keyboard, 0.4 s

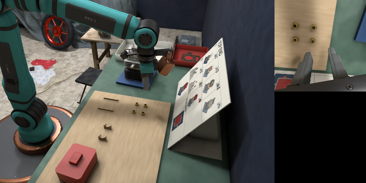R 34 545 716, 0 100 1, -8 -1 100, 31. Camera 1442, 0 63 77, 100 0 0

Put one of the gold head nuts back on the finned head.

> d1 f45 s9 e10
